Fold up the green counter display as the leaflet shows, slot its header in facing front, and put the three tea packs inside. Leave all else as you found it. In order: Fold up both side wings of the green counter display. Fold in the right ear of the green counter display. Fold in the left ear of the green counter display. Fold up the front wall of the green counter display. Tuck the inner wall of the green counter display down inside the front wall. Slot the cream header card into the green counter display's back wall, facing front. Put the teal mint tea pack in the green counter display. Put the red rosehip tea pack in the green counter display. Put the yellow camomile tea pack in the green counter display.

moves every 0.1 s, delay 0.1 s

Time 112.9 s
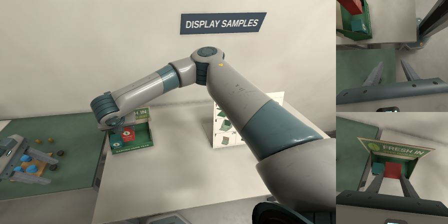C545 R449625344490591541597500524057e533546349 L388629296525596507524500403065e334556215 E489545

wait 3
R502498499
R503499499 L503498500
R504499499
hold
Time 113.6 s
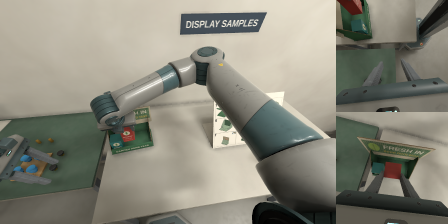C545 R450625344490591541597500524057e533546349 L388629296526596507524500403065e334556215 E489545

hold
hold
hold
R500505502e499501500
R500512504
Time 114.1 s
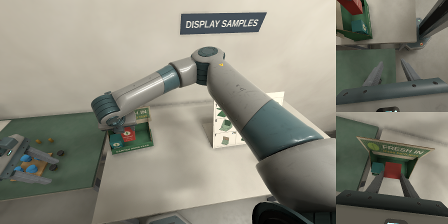C545 R450625344490591541597500524057e533546349 L388629296525596507524500403065e334556215 E489545

R499522507
R498529509
R498534509
R499536507
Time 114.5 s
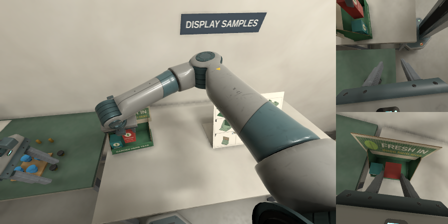C545 R449633346490591541597500524057e533550349 L388629296525596507524500403065e334556215 E489545

R500538503e497525499
R501537501e496524498
R501532500e497522498
R501524500e497517498
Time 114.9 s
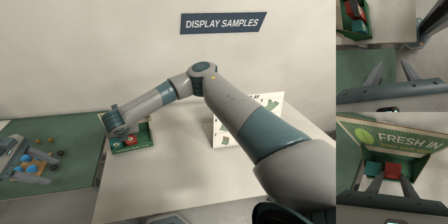C545 R449645348490591541597500524057e532558349 L388628296525596507524500403065e334556215 E489545

R501514499
R502506499500500500508
hold
hold
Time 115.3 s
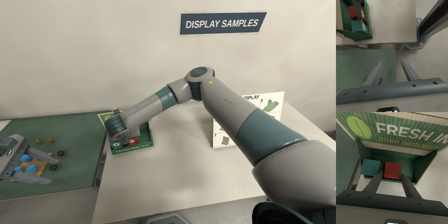C545 R449651348490591541597500524065e531563348 L388629296525596507524500403065e334556215 E489545

hold
hold
R501499499
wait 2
R502489495
R505479490
R517467486500499500500
R531462484500497500521
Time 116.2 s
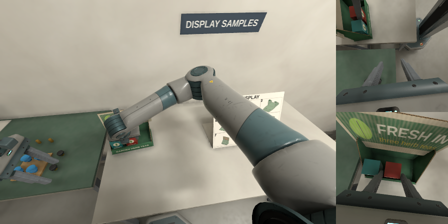C545 R449648347490591541597500524065e532561349 L388629296525596507524500403065e334556215 E489545

R541464489500496500500e536472508 Le500500503
R547470495500495500500e544474508
R551475500500495500500e549476506
R553478503500495500500
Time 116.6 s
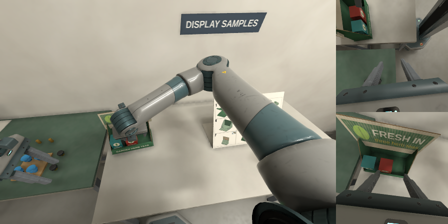C545 R460637343488591541596501528086e542553351 L388629296526596507524500403065e334556216 E489545

R555482504500494499500
R556484506500494499500
R558487507499494499500
R559489508499494500500e569488490
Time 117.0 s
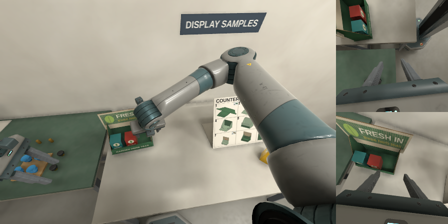C545 R478631344485591540594500534086e562547352 L388629296526596507524500403065e334556215 E489545

R561493510500494500500e573490486
R563496511500494500500e578492481
R566497513500494500500
R570499513500494499500
